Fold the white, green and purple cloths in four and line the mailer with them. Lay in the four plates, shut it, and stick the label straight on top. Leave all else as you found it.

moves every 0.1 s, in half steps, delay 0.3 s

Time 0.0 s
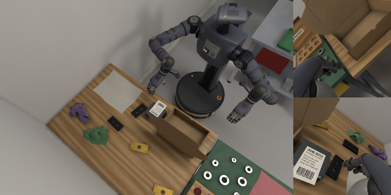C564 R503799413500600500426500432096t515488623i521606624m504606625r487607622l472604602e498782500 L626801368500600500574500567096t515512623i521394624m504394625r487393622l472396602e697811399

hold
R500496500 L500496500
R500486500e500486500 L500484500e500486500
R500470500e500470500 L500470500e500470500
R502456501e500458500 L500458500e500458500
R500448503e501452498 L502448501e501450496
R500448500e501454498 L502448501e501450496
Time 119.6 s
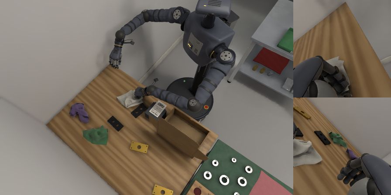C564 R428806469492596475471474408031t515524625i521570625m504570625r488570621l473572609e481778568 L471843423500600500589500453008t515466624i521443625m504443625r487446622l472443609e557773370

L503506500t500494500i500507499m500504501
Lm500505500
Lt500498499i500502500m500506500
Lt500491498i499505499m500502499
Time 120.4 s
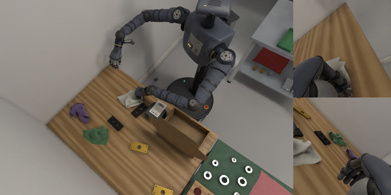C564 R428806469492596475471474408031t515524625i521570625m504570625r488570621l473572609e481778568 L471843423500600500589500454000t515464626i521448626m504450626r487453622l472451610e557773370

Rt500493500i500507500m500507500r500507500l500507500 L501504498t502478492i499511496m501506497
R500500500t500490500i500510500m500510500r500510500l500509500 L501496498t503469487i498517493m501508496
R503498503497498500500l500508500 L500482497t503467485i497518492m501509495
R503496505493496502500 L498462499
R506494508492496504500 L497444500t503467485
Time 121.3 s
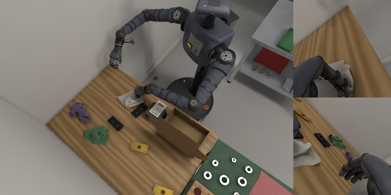C564 R429805470491595470473469409050t515514625i521579625m504580625r488580621l473582609e483778571 L471833423500600500589500454000t516462625i524449626m505449626r487453622l472451610e558768368

R509492502490494502500 L486442498504488508500
R509492502490494502500 L484444497504486508500
R510492501492496501500 L483446496504486511500t504467485
R511490499492496501500 L480446496504486511500
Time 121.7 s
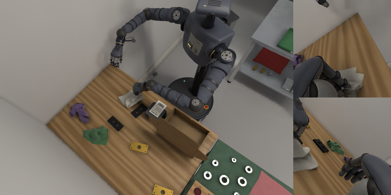C564 R431803470490592463477462411050t515514625i521579625m504580625r488580621l473582609e485778573 L468820422496600501591504460000t515462625i523449626m503449626r487453622l472451610e558762366

R511492499490494502500 L481446497504484511500
R511492499490494502500 L483444499504486511500
R510490501492496501500e507496511 L486442498504488511500
R510488501493496502500 L488442495502488513500
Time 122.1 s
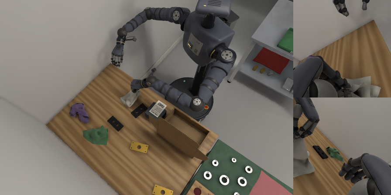C564 R433801470491590457481456413050t515514625i521579625m504580625r488580621l473582609e487779575 L464808421488599504595512470000t515462625i523448626m503449626r487453622l472451610e558759365

R512490502493496502500 L490442494502490513500
R513492500490496502500 L491444495502492510500e501478496
R513492500490496502500 L490444497502492510500e501478496
R511492499492496501500 L490442497501492511500e500480497
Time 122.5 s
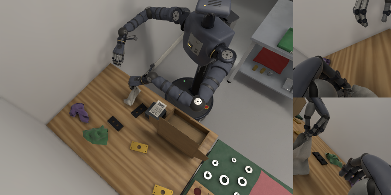C564 R435798470491586451484450415050t515514625i521579625m504580625r488580621l473582609e488778577 L461796421479598505596521480000t515462625i523448626m503449626r487453622l472451610e558757364

R510490501492496501500 L490442497501492511500e498482499
R508488499492496501500 L490440497501492511500e498480499
R510490498492496501500 L491442498501492511500
R511490499492496501500 L491442498502492513500
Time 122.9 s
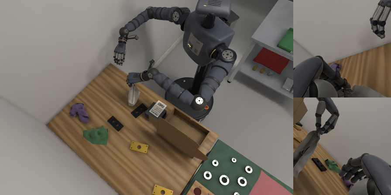C564 R437796469491583445487444418050t515514625i521579625m504580625r488580621l473582609e490780578 L458783420471596504595529486000t515462625i523448626m503449626r487453622l472451610e558752364

R510490501492496501500 L491442498502492513500
R508490499492496501500 L491440498500492513500
R508488499492496501500 L490440499500494513500
R511490499492496501500 L490444499500494513500
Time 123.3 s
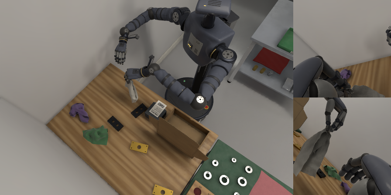C564 R439794469492579439490439422050t515514625i521579625m504580625r488580621l473582609e492782578 L456771419463593504592538492000t514462625i523448626m503449626r487453622l472451610e558749364

R511490499492496501500 L491442498501492514500e493480502
R510490498493496499500 L491440498501492514500e495478503
R510488498493496499500 L494440498500494513500e493482505
R508490499492496501500 L494442498498494514500e497480503
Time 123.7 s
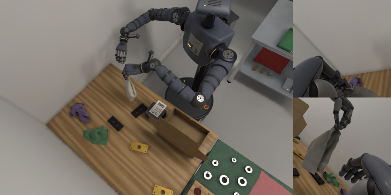C564 R441791469493575434493434425050t515514625i521579625m504580625r488580621l473582609e494785578 L453758419454589502589546496000t514462625i523448626m503449626r487453622l472451610e556745365

R510490498492496501500 L494442498500494516500
R510488498493496499500e507506498 L493442499500496516500
R510486498494498500500 L493442499498496514500
R511490499494498500500 L496452499498496512500
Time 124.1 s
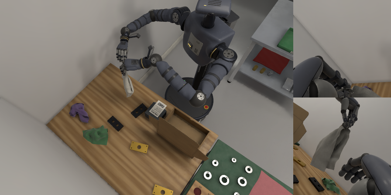C564 R443789468495571430495429429050t515514625i521579625m504580625r488580621l473582609e495788577 L451745418445583499583555501000t514462625i523448626m503449626r487453622l472451610e556741366

R507494498494498500500 L496468499501496508500
L496482499500498506500
L498494499
hold
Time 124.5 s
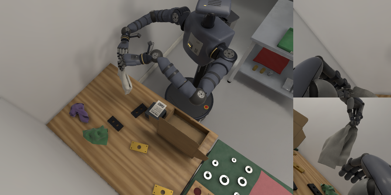C564 R446786468496568426497426433050t515514625i521579625m504580625r488580621l473582609e496789577 L450733418437578497578563503000t514462625i523448626m503449626r487453622l472451610e554737367

hold
hold
L500500500
hold
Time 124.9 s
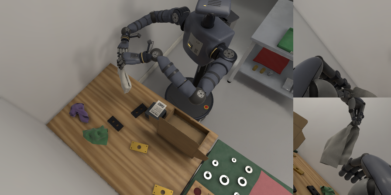C564 R446786467497567426497426433050t515514625i521579625m504580625r488580621l473582609e496789577 L449732418436577497577564503000t514462625i523448626m503449626r487453622l472451610e554737367

hold
L500502500
hold
L500500500
hold
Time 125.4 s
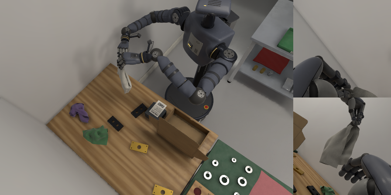C564 R446786467497567426497426433050t515514625i521579625m504580625r488580621l473582609e496789577 L449732418436577497577564503000t514462625i523448626m503449626r487453622l472451610e554737367

hold
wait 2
R498498499503500497500
R495498496506500492500
R491498492510500485500
